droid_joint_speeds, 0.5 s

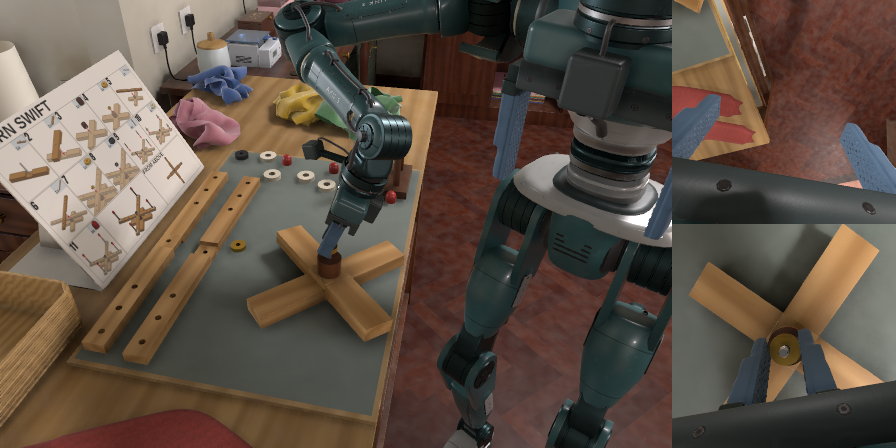R joints 73 55 -95 123 54 -94 -50, 394 -270 106, 20 -33 -92, -86 -52 0, 27. L joints 118 21 -95 73 -67 102 -127, 503 97 416, 0 0 -100, 0 100 0, 110. Torso joints 480. Base. Camera 890 199 645, -59 -54 -59, -67 74 0

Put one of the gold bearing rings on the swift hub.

[-0.10, -0.04, -0.05, -0.10, -0.09, 0.10, 0.00, 0.62, -0.01, -0.02, 0.00, -0.03, 0.00, 0.00, -0.01, 0.00, 0.000, 0.000, 0.000, 0.000]
